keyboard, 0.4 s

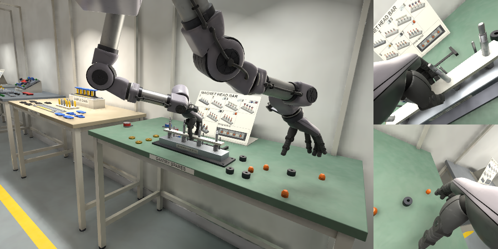R 410 252 733, 0 100 0, 97 0 23, 96, tips 15 -12 123, 26 105 124, 5 106 125, -16 106 122, -40 102 103. L 49 288 1007, -2 100 2, -62 0 -79, 29, tips 15 -25 124, 22 -68 125, 5 -68 125, -12 -43 55, -28 -40 51. Base. Camera 1235, 1 23 97, 100 -5 0

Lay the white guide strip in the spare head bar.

L> f1 w1 z7 thumb 0 5 0 index 0 -5 0 middle 0 -4 0 little 0 1 1
